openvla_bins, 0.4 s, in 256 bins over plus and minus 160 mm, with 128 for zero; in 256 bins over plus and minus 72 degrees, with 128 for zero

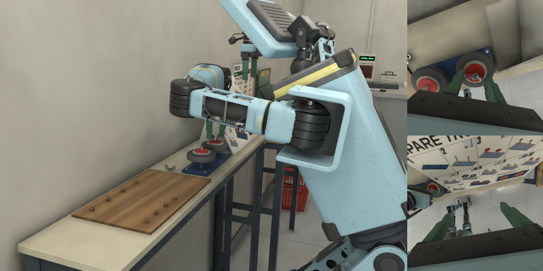R 179 -234 1522, -2 97 24, 38 -21 90, 110. L 43 -3 1406, -4 96 27, 79 -13 60, 48. Base. Camera 421, 2 -97 -24

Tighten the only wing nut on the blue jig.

128 128 128 128 128 128 255 127 131 129 129 71 112 110 128 128 128
